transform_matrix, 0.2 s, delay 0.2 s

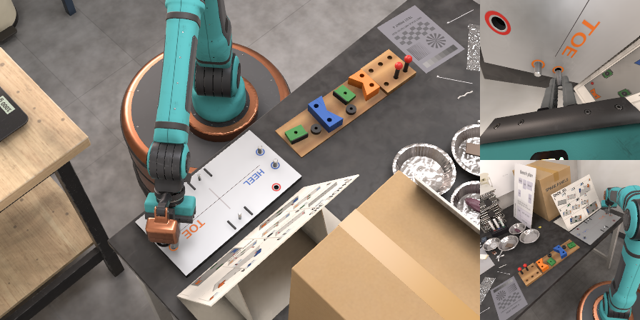R 334 -607 50, 20 -44 -88, 91 41 0, 10. Camera 861 -1051 1528, -29 42 -86, 85 52 -4
matrix: -0.362 0.910 0.200 0.334 0.799 0.414 -0.436 -0.607 -0.480 0.002 -0.877 0.050; gripper: 0.010

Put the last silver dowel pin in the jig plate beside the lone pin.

matrix: -0.362 0.910 0.200 0.333 0.799 0.414 -0.437 -0.607 -0.480 0.002 -0.877 0.038; gripper: 0.000
